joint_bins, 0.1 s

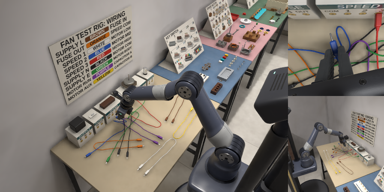R joints -8 44 72 3 42 -10, 657 93 900, 36 8 -93, 28 -96 2, 11. Torso joints 448. Base. Camera -7 726 1906, 45 -58 -68, -79 -61 0

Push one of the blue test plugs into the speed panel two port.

133 135 122 124 130 145 0 128 128 128 128
